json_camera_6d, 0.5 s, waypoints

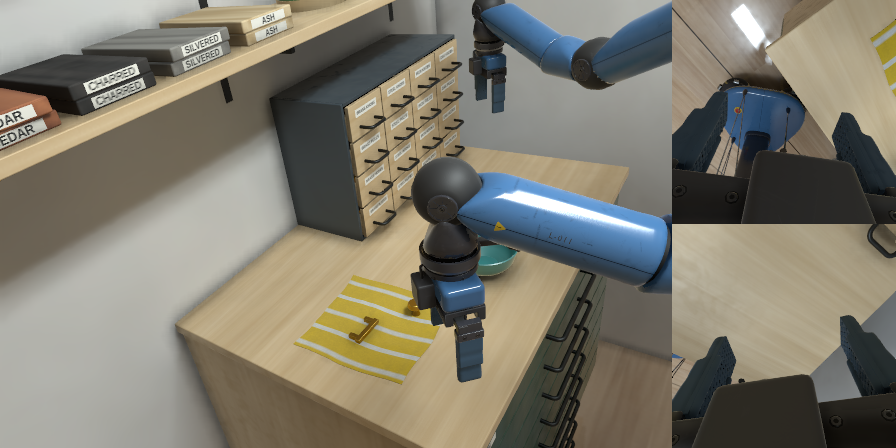R 388 -311 1345, 15 84 52, -15 -50 85, 94. L 154 153 691, 15 84 52, -15 -50 85, 94. Camera 1633, -15 -84 -52
{"right": {"position": [0.388, -0.311, 1.345], "rotation": [-0.976, 0.212, -0.052, -0.153, -0.498, 0.853], "gripper": 0.094}, "left": {"position": [0.154, 0.153, 0.691], "rotation": [-0.976, 0.211, -0.052, -0.153, -0.498, 0.853], "gripper": 0.094}}

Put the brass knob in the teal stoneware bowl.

{"right": {"position": [0.408, -0.206, 1.409], "rotation": [-0.976, 0.212, -0.052, -0.153, -0.498, 0.853], "gripper": 0.094}, "left": {"position": [0.173, 0.257, 0.756], "rotation": [-0.976, 0.211, -0.052, -0.153, -0.498, 0.854], "gripper": 0.094}}
